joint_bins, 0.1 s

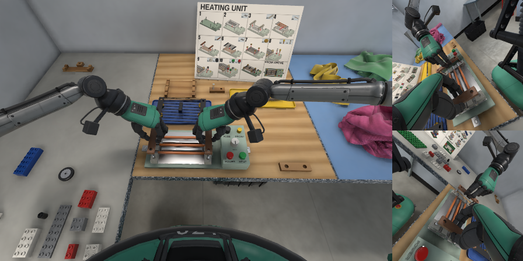R joints 86 46 -108 108 98 -35 -38, 399 -41 884, 5 1 -100, 3 100 1, 17, tips 15 32 124, 23 64 125, 7 64 125, -10 42 56, -22 42 51. L joints 50 57 -64 105 95 -61 -54, 401 137 886, -2 0 -100, -1 100 0, 17, tips 14 -31 124, 24 -62 125, 6 -62 125, -10 -43 56, -22 -42 50. Torso joints 318. Base. Head 0 52. Camera 98 0 1363, 57 0 -82, 0 -100 0

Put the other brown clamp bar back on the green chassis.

128 128 128 128 128 128 128 5 128 128 128 128 128 128 128 128 128 128 128 128 128 128 128 128 129 128 128 128 128 128 4 128 128 128 128 128 128 128 128 128 128 128 128 128 128 128 128 128 128 128 128 128
